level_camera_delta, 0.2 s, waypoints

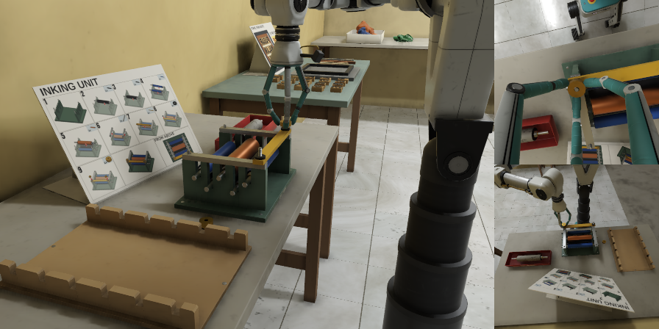R 97 302 1063, 0 100 0, -87 0 -49, 27, tips 0 -21 200, 18 10 200, -15 9 200. Camera 457, 0 37 93, 100 0 0

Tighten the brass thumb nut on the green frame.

R500501501500553500484t500509498i490496496m509495496
